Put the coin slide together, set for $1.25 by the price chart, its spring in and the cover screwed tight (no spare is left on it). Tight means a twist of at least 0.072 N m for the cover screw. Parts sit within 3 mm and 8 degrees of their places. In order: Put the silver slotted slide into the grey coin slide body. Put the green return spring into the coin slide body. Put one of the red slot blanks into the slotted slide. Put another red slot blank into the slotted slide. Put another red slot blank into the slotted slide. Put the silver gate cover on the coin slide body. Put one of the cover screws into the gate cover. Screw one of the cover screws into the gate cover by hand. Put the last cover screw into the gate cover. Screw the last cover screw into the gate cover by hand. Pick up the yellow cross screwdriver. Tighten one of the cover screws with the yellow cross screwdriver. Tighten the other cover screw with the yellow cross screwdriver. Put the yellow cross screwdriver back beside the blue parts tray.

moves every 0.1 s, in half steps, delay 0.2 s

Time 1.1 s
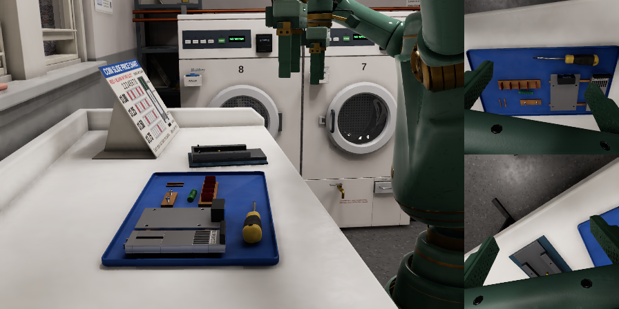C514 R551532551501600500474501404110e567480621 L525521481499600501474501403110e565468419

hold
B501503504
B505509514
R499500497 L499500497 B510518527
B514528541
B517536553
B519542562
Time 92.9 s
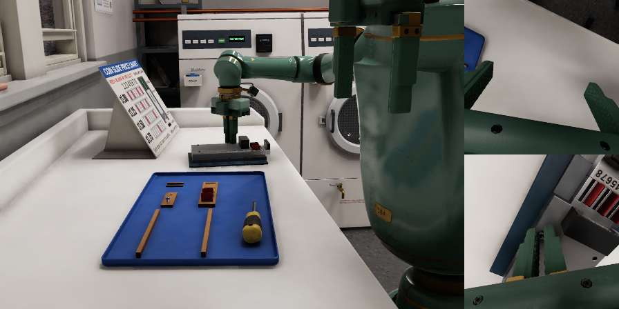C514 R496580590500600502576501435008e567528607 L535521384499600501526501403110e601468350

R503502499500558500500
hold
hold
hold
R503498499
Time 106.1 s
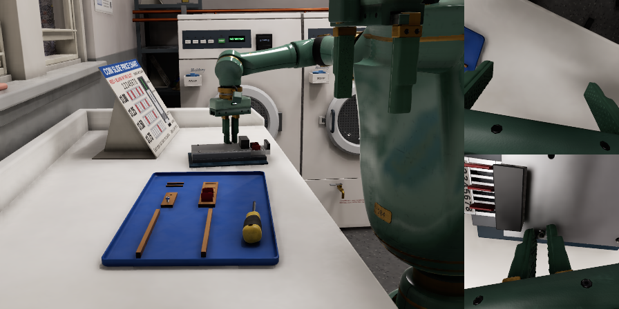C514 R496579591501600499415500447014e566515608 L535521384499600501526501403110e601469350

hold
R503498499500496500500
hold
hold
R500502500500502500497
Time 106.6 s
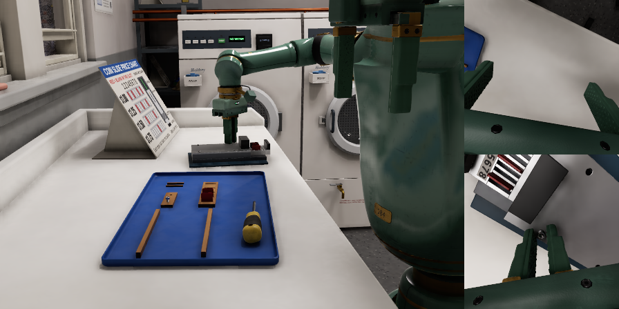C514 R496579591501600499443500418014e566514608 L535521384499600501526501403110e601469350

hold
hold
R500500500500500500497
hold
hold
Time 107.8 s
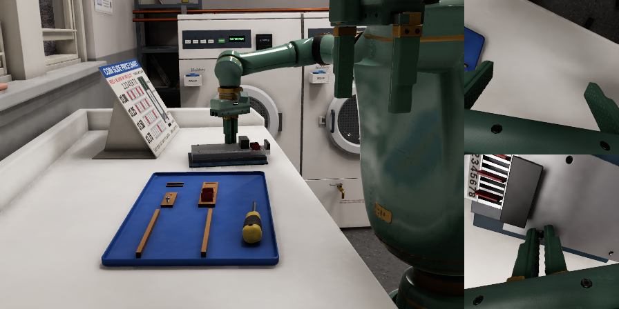C514 R496580591501600499417500445008e566514608 L535521384499600501526501403110e601469350

R500498500500602500500
R500498500500602500500e502512501
R500498500502600501500
R500498500502600501500
R500498500500602500500
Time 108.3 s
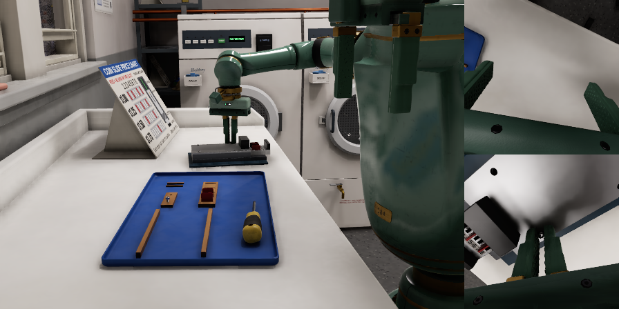C514 R496580591500600498403501524008e566516608 L535521384499600501526501403110e601468350

R500498500499602502500
R500498500499602502500e502512501
R500498500500602500500
R500498500500602500500
R500498500502600501500e499506502
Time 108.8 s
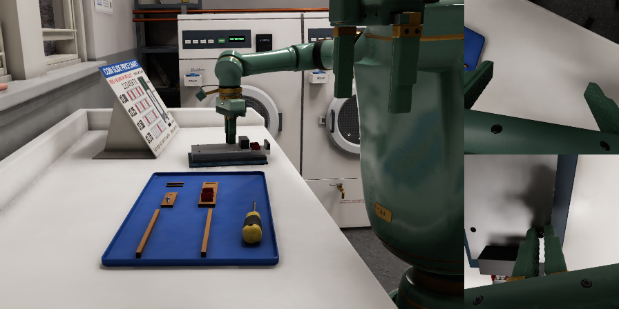C514 R496580591499600499468501595008e566518608 L535521384499600501526501403110e601468350

R500498500502600501500
R500498500500602500500e500512500
R500498500500602500500
R500498500500602500500
R500498500500602500500e499510497
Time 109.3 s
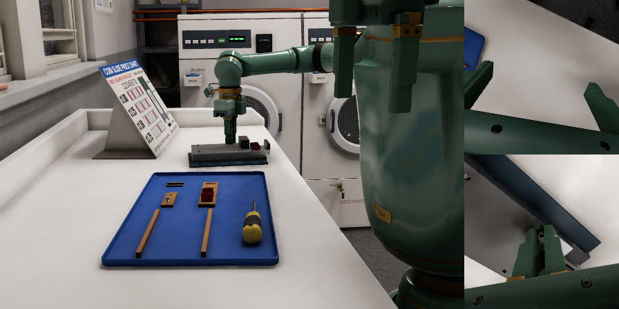C514 R497580591499600501548500588008e566520608 L535521384499600501526501403110e601469350

R501498498500600500500
R501498498500600500500
R501498498500602500500e499512497
R500498500500602500500
R500498500500600500500
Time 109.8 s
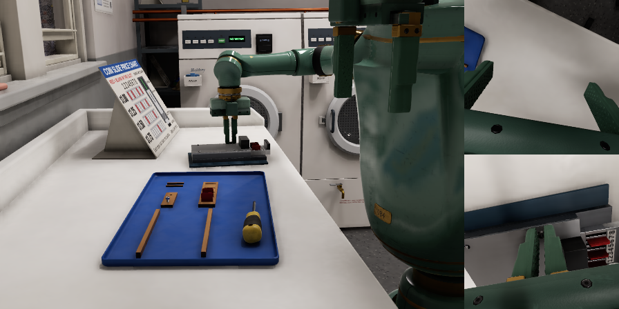C514 R496580590500600501600500506008e566522608 L535521384499600500526501403110e601469350

R500498500500600500500e501512498
R500498500500602500500
R500498500500602500500
R500498500500602500500e499518497
R500498500500594500500
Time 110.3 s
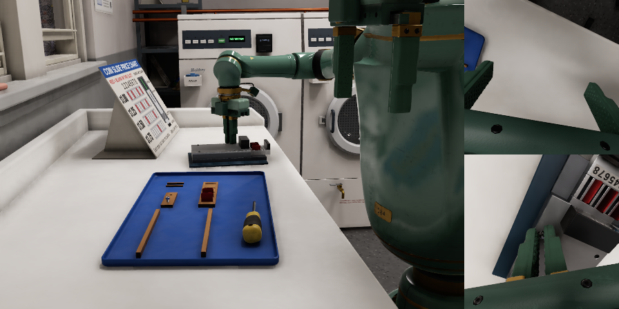C514 R496580590501600501565500424008e566526607 L535521384499600500526501403110e601468350

R500498500499560502500
R500498500499524502500
hold
hold
R500498500500498500506
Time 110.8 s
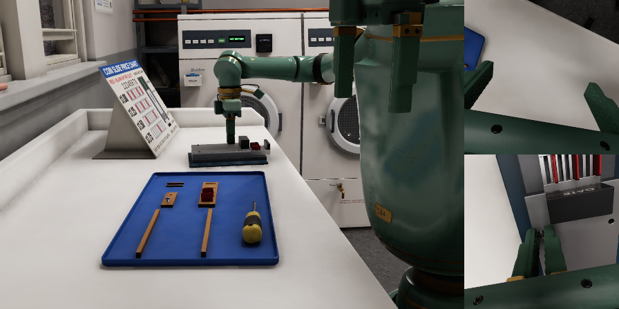C514 R496580590501600500516500401008e567528607 L535521384499600501526501403110e601468350

hold
hold
hold
hold
hold
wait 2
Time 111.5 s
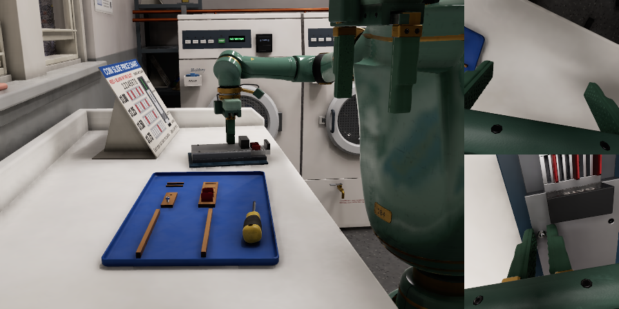C514 R496580590501600500517500401014e566528607 L535521384499600501526501403110e601468350

R503500499500456500500
R503500499500414500500
R500500500502394501500e499488502
R500498500500392500500
R500498500500390500500
R500498500500390500500e499486502
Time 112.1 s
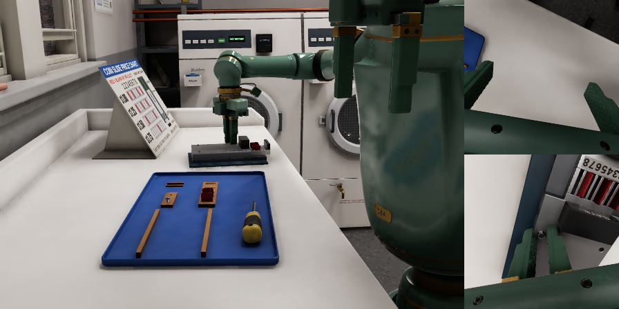C514 R496580590501600501569500427014e566526607 L535521384499600501526501403110e601468350

R500500500500392500500
R500500500500392500500
R500500500500392500500e500494500
R500498500499390502500
R502498501499390502500
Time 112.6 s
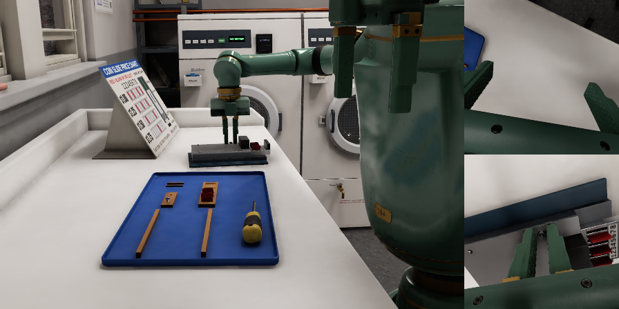C514 R496580590500600501599500517014e566522608 L535521384499600501526501403110e601468350

R502500501500392500500
R500500500502392501500e499492502
R500498500500398500500
R500498500500436500500
R500500500500476500500
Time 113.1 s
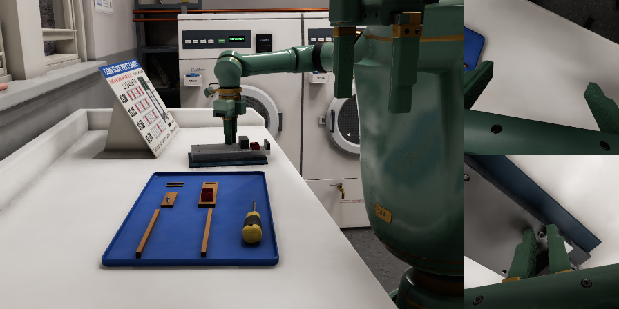C514 R497580591499600501549500587014e566520608 L535521384499600501526501403110e601468350

hold
R502498501500500500500
hold
hold
R500500500500456500500e499502502
R500500500500414500500
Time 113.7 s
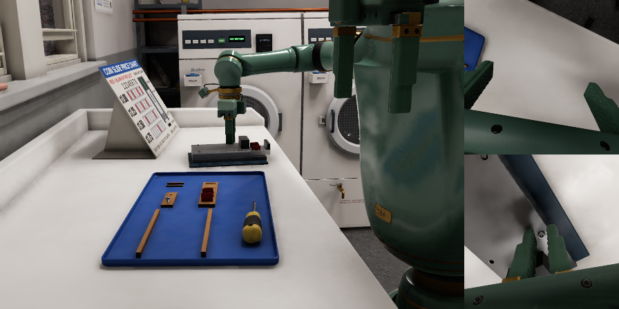C514 R497580591499600500522500598014e566519608 L535521384499600501526501403110e601469350

R500500500500392500500
R501500498500392500500e502494501
R501498498500392500500
R502498501500392500500
R502500501500392500500e500492500
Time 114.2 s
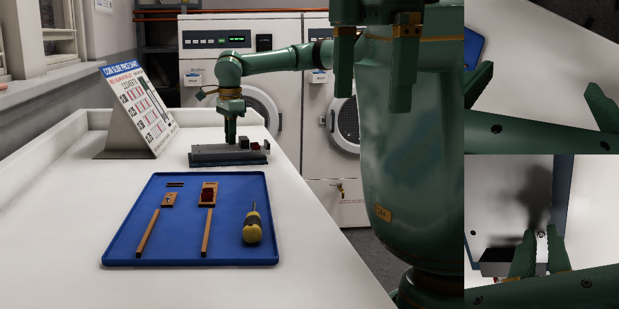C514 R496580591499600500455500589014e566518608 L535521384499600501526501403110e601468350

R500500500500390500500
R500498500498392499500
R500498500498392499500e502494501
R500498500500390500500
R501500498500390500500
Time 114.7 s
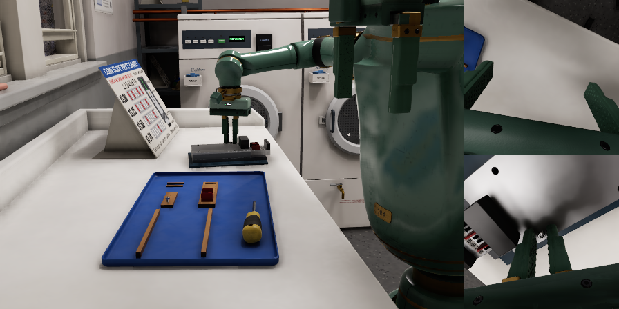C514 R496580591500600499401500512014e566516608 L535521384499600501526501403110e601468350

R503500499500390500500e500498500
R500498500500400500500
R500498500500436500500
R500500500500474500500
hold
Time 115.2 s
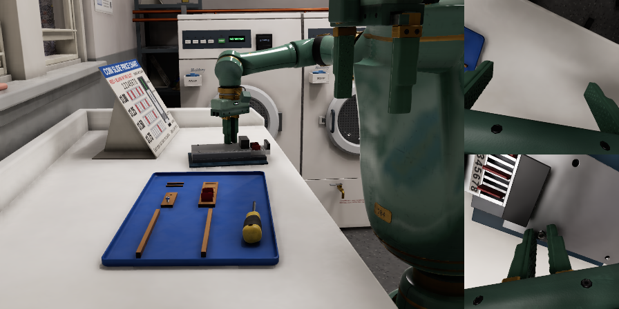C514 R496579591501600499433500425014e566515608 L535522384499600501526501403110e601469350

hold
R502500501500502500497
hold
hold
R500500500500500500497
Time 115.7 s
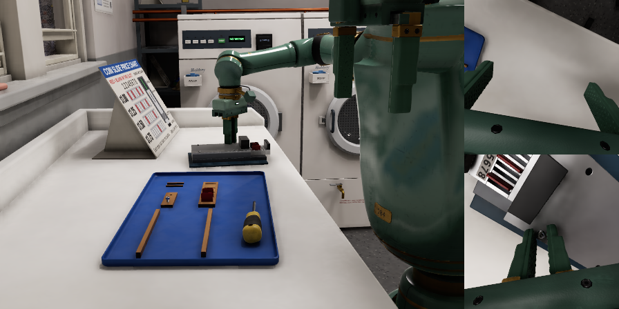C514 R496580591501600499442500418014e566514608 L535521384499600501526501403110e601468350

hold
R500500500500500500497
hold
hold
R502500501500540500500
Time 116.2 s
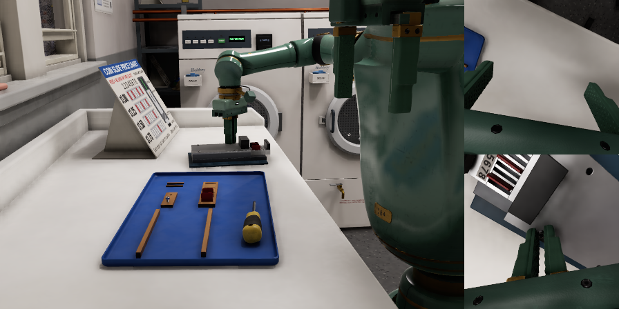C514 R496580591501600499442500419008e566514608 L535521384499600501526501403110e601468350

R502500501500580500500
R502500501500600500500e500510500
R500500500500602500500
R500500500500602500500
R500500500500602500500
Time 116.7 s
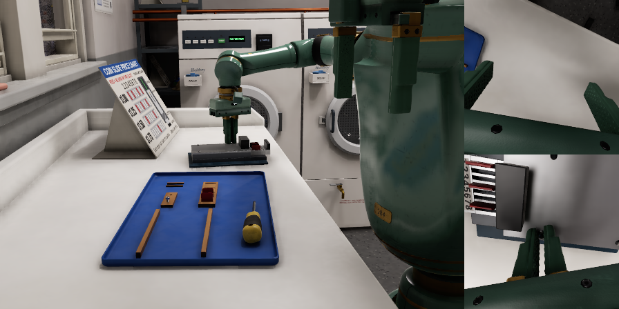C514 R496580591501600499408500461008e566515608 L535521384499600501526501403110e601468350

R502500501500602500500e502512501
R502500501500602500500
R500500500500602500500
R500500500500602500500
R500500500500600500500e502510501
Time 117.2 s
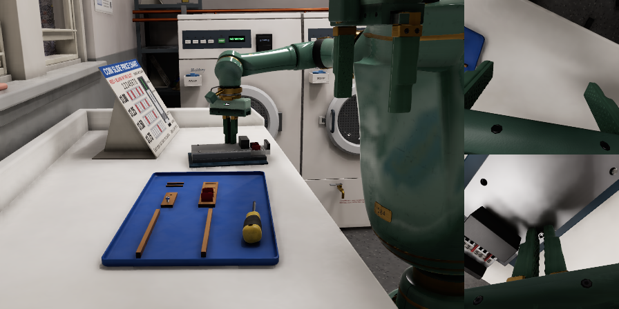C514 R496580591500600498413500550008e566517608 L535521384499600501526501403110e601468350

R502500501500600500500
R502500501500602500500
R500500500500602500500e497506501
R500500500500602500500
R500500500500602500500e497510501
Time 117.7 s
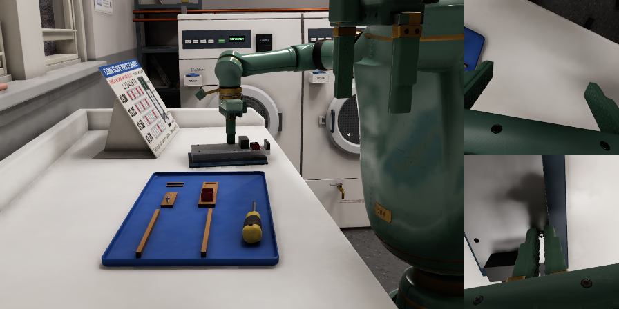C514 R496580591499600499486501599008e566518608 L535521384499600501526501403110e601468350

R502500501501600498500
R502500501501600498500e498512499 Le498502499
R502500501500602500500
R500500500500602500500
R500500500500600500500e499510497
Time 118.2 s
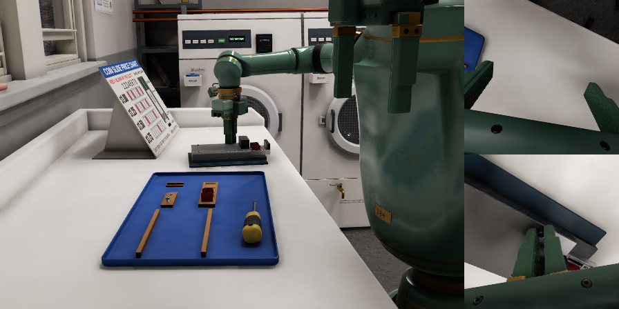C514 R497580591499600501570500571008e566521608 L535521384499600501526501403110e601469350

R500500500500600500500
R500500500500602500500
R502500501501602498500e497512498
R500500500501602498500
R500500500500602500500
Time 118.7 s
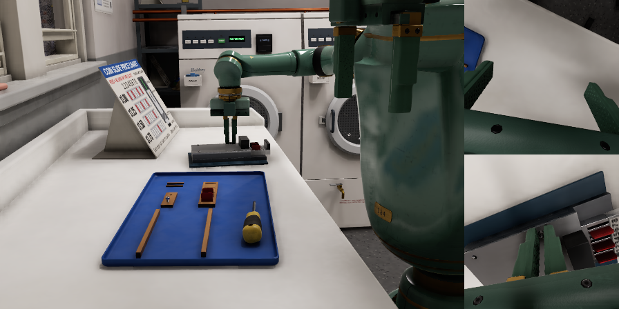C514 R496580590500600501599500488008e566523608 L535521384499600501526501403110e601469350

R500500500500600500500e501512498
R500500500500600500500
R500500500500602500500
R500500500500596500500e504518498
R500500500500560500500
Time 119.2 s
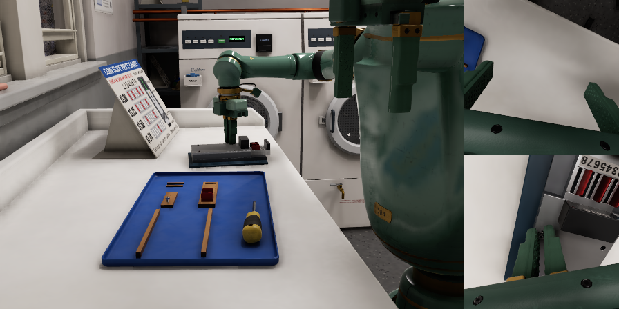C514 R496580590501600501551500414008e566526607 L535521384499600501526501403110e601469350

R500500500500522500500
hold
hold
R500500500500500500506
hold
hold
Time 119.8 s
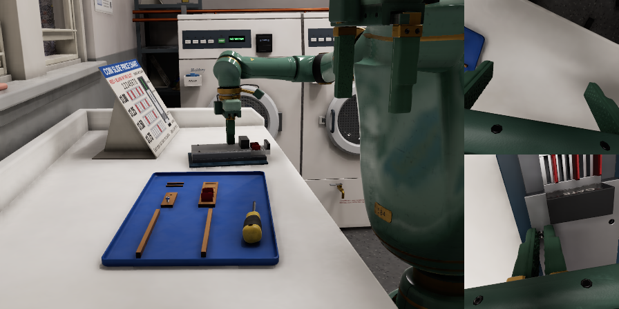C514 R496580590502600500517500401008e566528607 L535521384499600501526501403110e601469350

hold
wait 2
R502498501500456500500
R502498501500412500500
R501500498500392500500e501484503
R501500498500392500500
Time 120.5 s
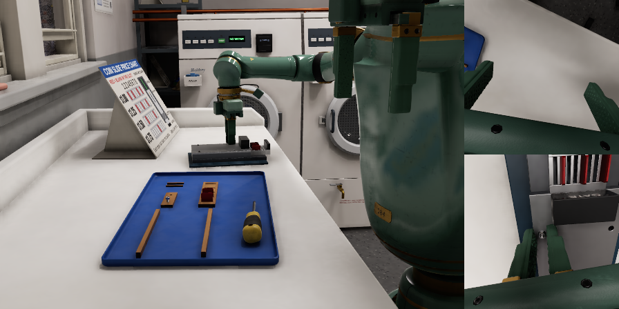C514 R496580590502600501536500407014e566528607 L535521384499600501526501403110e601469350

R500500500499392502500e502492501
R502498501500392500500
R502498501500392500500
R500498500500392500500e497490501
R500500500500392500500
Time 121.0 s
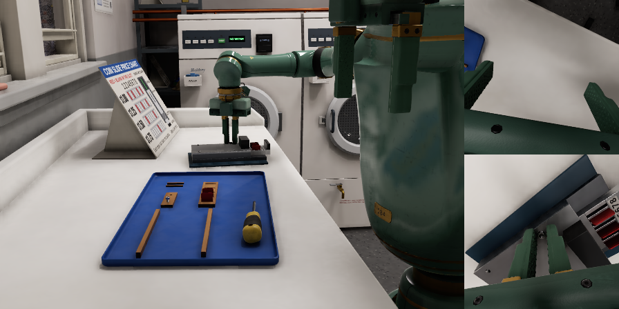C514 R496580590500600501595500469014e566524608 L535521384499600501526501403110e601469350

R499500502500390500500
R502500501500390500500e500490500
R500498500499392502500
R500498500499392502500
R500500500500392500500e499494502
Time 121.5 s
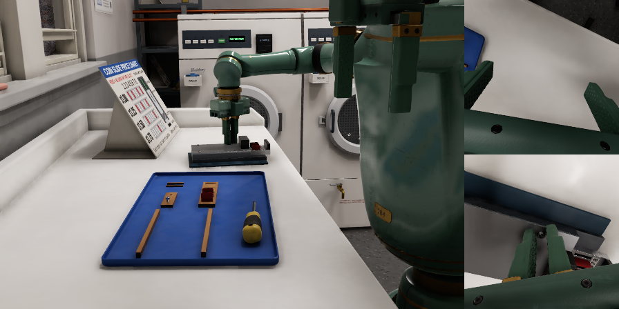C514 R497580591499600501572500569014e566521608 L535521384499600500526501403110e601469350

R500500500500392500500
R500498500500392500500
R502498501500390500500e502494501
R503500499500390500500
R500500500500392500500
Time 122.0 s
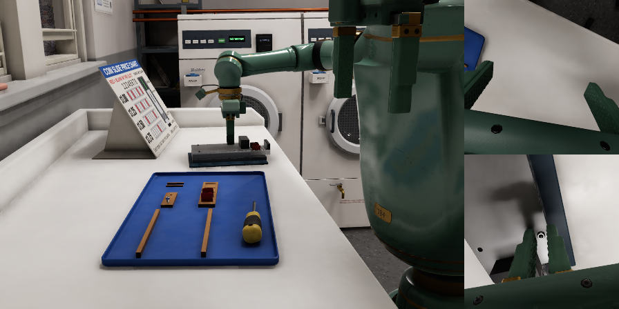C514 R496580591499600500483500599014e566518608 L535521384499600501526501403110e601469350

R500500500500392500500e502494501
R500498500500392500500
R500498500500392500500
R501500498500392500500
R500500500500392500500e502500501
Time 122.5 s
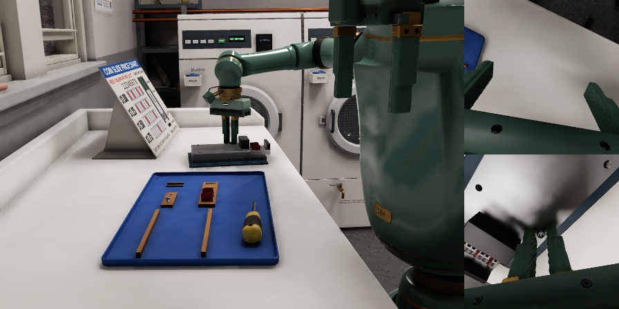C514 R496580591500600499409500540014e566517608 L535521384499600500526501403110e601469350

R502500501500390500500
R502498501500390500500
R502500501500392500500
R500498500498400499500
R500500500500434500500e496502500
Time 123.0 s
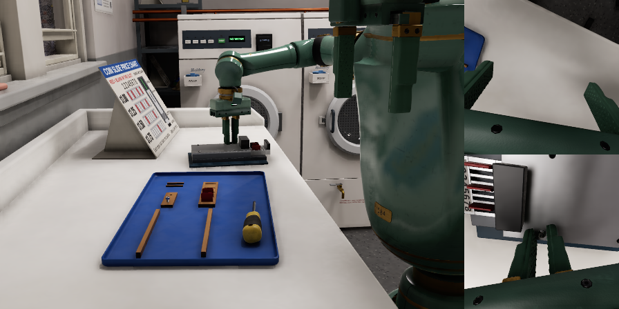C514 R496580591501600499416500446014e566515608 L535521384499600501526501403110e601469350

hold
R500498500500496500500
R500498500
hold
R500500500500502500497
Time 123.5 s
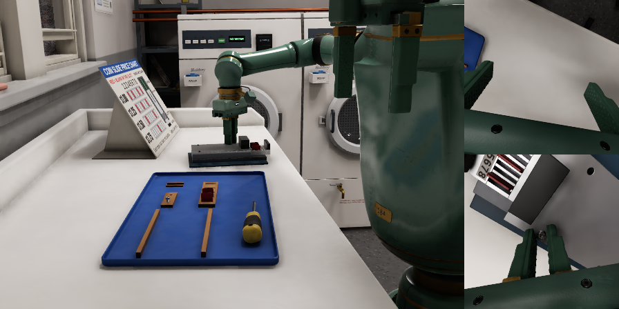C514 R496580591501600499443500418014e566515608 L535521384499600501526501403110e601469350

R501498498
R501498498500500500497
R501498498
hold
R501498498
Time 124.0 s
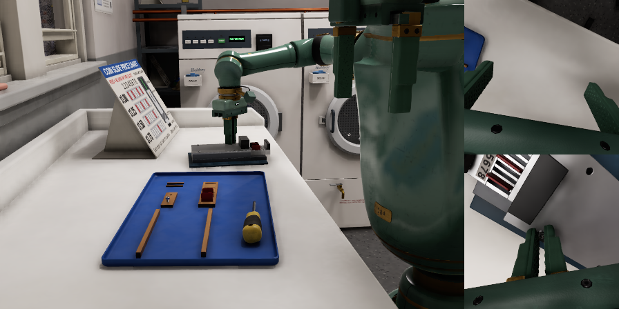C514 R496580591501600499442500418008e566514608 L535521384499600500526501403110e601469350

R501498498500500500497
R501498498500506500500
R501498498500540500500
R501498498500578500500
R501498498500598500500
R501498498500602500500e500510500
R501498498500602500500
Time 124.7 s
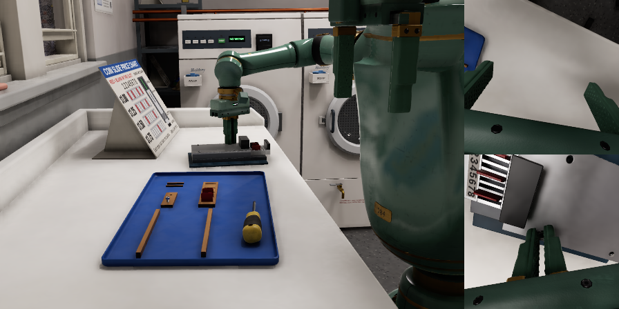C514 R496580591501600499422500437008e566514608 L535521384499600500526501403110e601469350

R501498498499602502500
R501498498499602502500
R501496498500602500500e502510501
R501496498500602500500
R501496498500602500500
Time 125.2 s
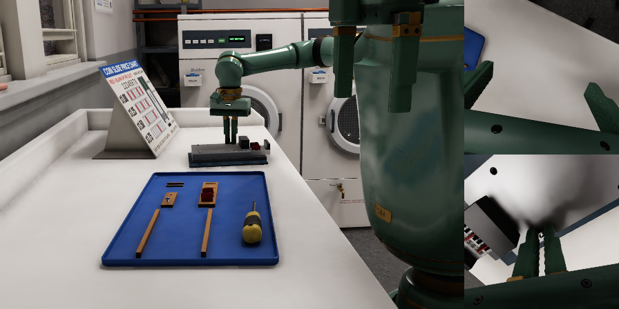C514 R496580591500600499405500532008e566516608 L535521384499600500526501403110e601469350

R501496498499602502500
R501498498499602502500e502512501
R500498500500602500500
R500496500500602500500
R500496500500602500500e499508502
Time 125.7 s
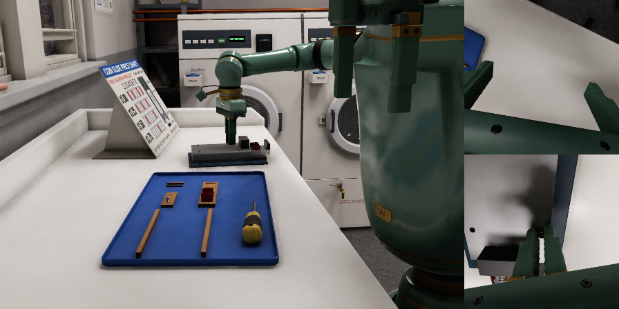C514 R496580591499600499468500595008e566518608 L535521384499600500526501403110e601469350

R500496500500602500500
R500496500500602500500
R500496500500600500500e500510500 Le498500499
R500496500500600500500
R500496500502602501500
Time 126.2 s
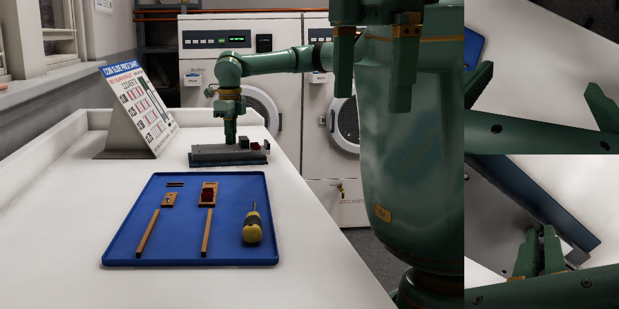C514 R497580591499600500556500583008e566520608 L535521384499600501526501403110e601469350

R500496500502602501500e499512497
R501496498500602500500
R501496498500600500500
R500496500500600500500e501512498
R500496500500602500500
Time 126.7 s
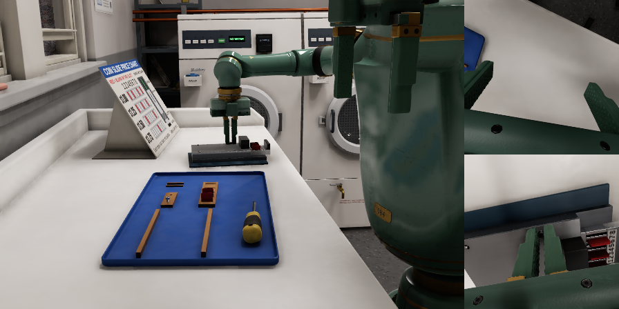C514 R496580590500600501600500506008e566523608 L535521384499600500526501403110e601469350

R500496500500602500500
R500496500500602500500
R501496498500602500500e499516497
R501496498500602500500
R501496498500594500500
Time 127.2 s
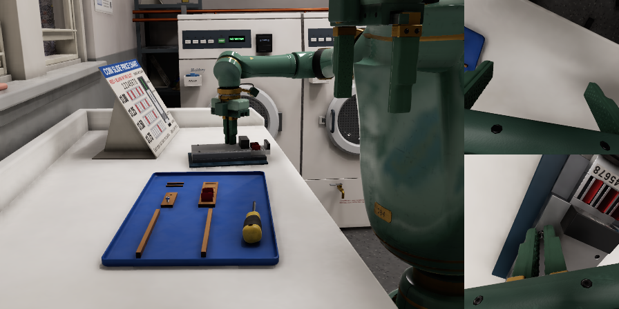C514 R496580590501600501565500424008e566525608 L535521384499600501526501403110e601469350

R501496498500560500500
hold
R501496498500504500500
hold
hold
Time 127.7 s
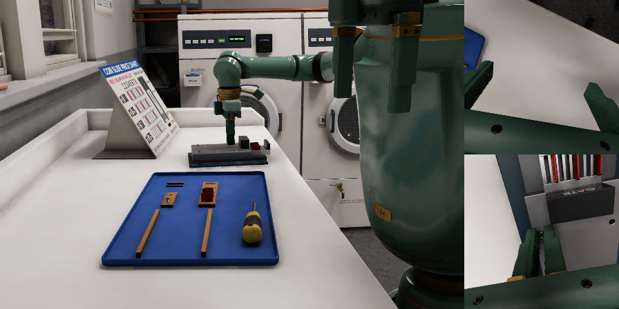C514 R496580590502600501517500401008e566527607 L535521384499600500526501403110e601469350

R501496498500498500506
hold
hold
R502500501
hold
hold
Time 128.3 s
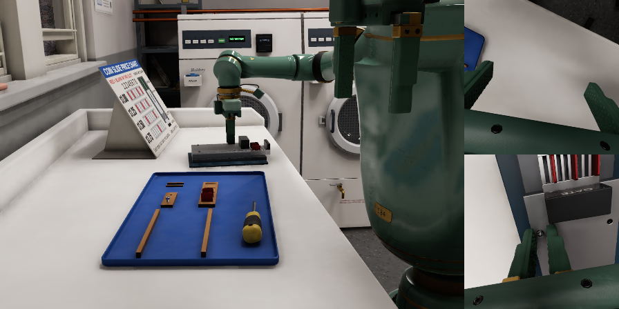C514 R496580590502600501517500401014e566527607 L535521384499600501526501403110e601469350

hold
R500500500500458500500e500500500
R500500500500414500500
R500498500500392500500
R503498499500390500500e503490502
R502498501500392500500
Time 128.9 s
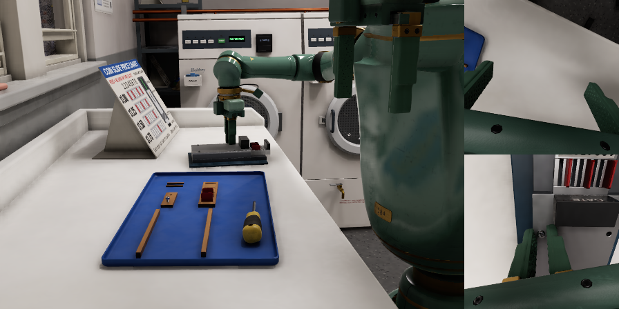C514 R496580590501600501545500411014e566527607 L535521384499600501526501403110e601469350

R502500501500392500500
R500500500500392500500
R501500498500392500500e500492500
R500498500500390500500
R500498500500390500500
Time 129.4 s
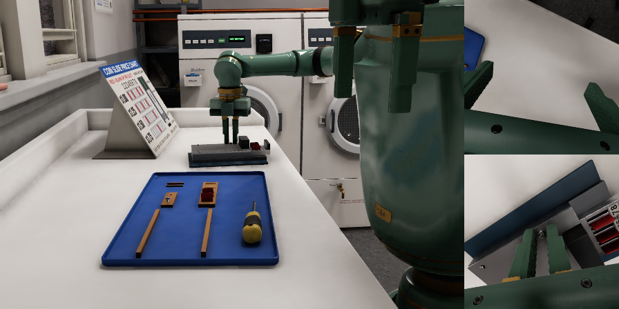C514 R497580590500600502598500478014e566523608 L535521384499600500526501403110e601469350

R500500500500392500500e502492501
R500500500500392500500
R500500500500392500500
R500498500500390500500e499492502
R500498500500392500500
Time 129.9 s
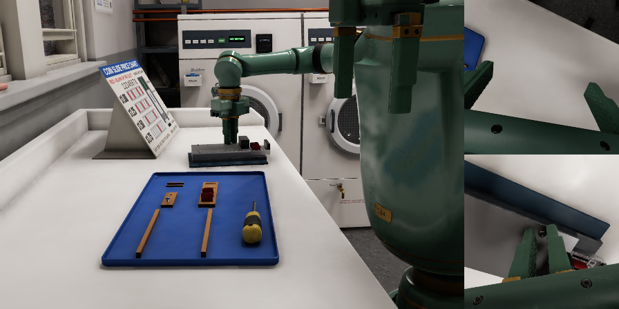C514 R497580591499600501565500576014e566520608 L535522384499600501526501403110e601469350

R502498501500392500500
R502500501500392500500e502496501
R502500501500392500500
R500498500500392500500
R501498498500390500500
